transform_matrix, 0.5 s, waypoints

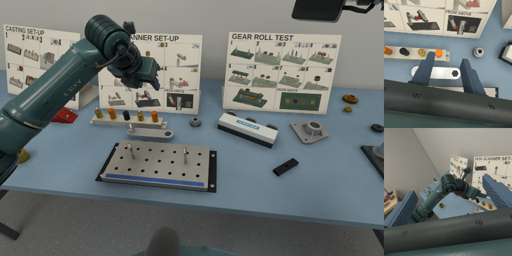R 370 -86 473, 71 70 -7, 68 -70 -22, 110. L 618 57 204, 57 -20 -79, -37 -93 -3, 44. Base. Camera 112 -10 480, 73 -9 -67, -12 -99 0
right matrix: 0.207 0.675 0.708 0.370 -0.112 -0.703 0.703 -0.086 0.972 -0.225 -0.070 0.473; gripper: 0.110
left matrix: 0.733 -0.366 0.574 0.618 -0.309 -0.930 -0.199 0.057 0.607 -0.032 -0.794 0.204; gripper: 0.044
base: 0.000 0.000 0.000

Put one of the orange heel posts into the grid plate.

right matrix: 0.207 0.676 0.707 0.370 -0.112 -0.702 0.704 -0.086 0.972 -0.225 -0.070 0.473
left matrix: 0.814 -0.284 0.507 0.651 -0.241 -0.959 -0.151 0.052 0.528 0.000 -0.849 0.110
